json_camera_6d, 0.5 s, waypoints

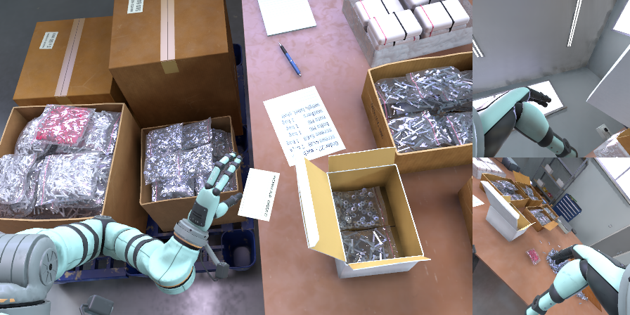R -40 269 536, 11 47 88, 99 -9 -7, 81, tips 13 -10 103, 18 89 104, 3 89 105. L 1 40 791, 64 -54 55, 5 74 67, 81, tips 13 10 103, 18 -89 104, 3 -89 106. Camera 941, -11 -47 -88
{"right": {"position": [-0.040, 0.269, 0.536], "rotation": [-0.047, -0.877, 0.478, 0.993, -0.092, -0.070], "gripper": 0.081, "thumb": [0.013, -0.010, 0.103], "index": [0.018, 0.089, 0.104], "middle": [0.003, 0.089, 0.105]}, "left": {"position": [0.001, 0.040, 0.791], "rotation": [0.766, 0.398, -0.505, 0.053, 0.744, 0.666], "gripper": 0.081, "thumb": [0.013, 0.010, 0.103], "index": [0.018, -0.089, 0.104], "middle": [0.003, -0.089, 0.106]}}

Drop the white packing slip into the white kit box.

{"right": {"position": [-0.040, 0.268, 0.536], "rotation": [-0.047, -0.878, 0.477, 0.993, -0.092, -0.072], "gripper": 0.081, "thumb": [0.013, -0.010, 0.103], "index": [0.018, 0.089, 0.104], "middle": [0.003, 0.089, 0.105]}, "left": {"position": [-0.019, 0.135, 0.958], "rotation": [0.626, 0.642, -0.443, 0.001, 0.567, 0.823], "gripper": 0.081, "thumb": [0.013, 0.011, 0.104], "index": [0.018, -0.089, 0.104], "middle": [0.004, -0.089, 0.106]}}
